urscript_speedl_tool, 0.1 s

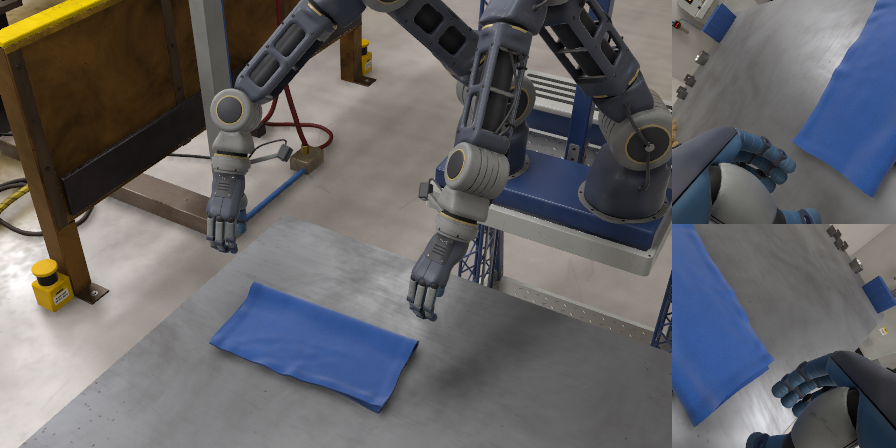R -194 851 1116, 2 100 8, -26 9 -96, 35, tips 13 15 104, 17 63 106, 4 64 105, -11 64 102. L 124 851 946, 6 100 6, 63 -8 77, 35, tips 12 -16 104, 18 -63 105, 4 -63 105, -10 -64 102. Camera 1779, -1 60 80, 100 2 0

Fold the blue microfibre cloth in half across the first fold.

speedl(in_tool([-0.015, -0.064, -0.015, -0.09, -0.01, -0.25]), a=5) # right
rq_move(142) # right
set_thumb([0.000, 0.000, 0.000]) # right
set_index([0.000, 0.000, 0.000]) # right
set_middle([0.000, 0.000, 0.000]) # right
set_ring([0.000, 0.000, 0.000]) # right
speedl(in_tool([0.130, -0.050, 0.020, 0.01, -0.11, 0.56]), a=5) # left
rq_move(144) # left
set_thumb([0.000, 0.000, 0.000]) # left
set_index([0.000, 0.000, 0.000]) # left
set_middle([0.000, 0.000, 0.000]) # left
set_ring([0.000, 0.000, 0.000]) # left
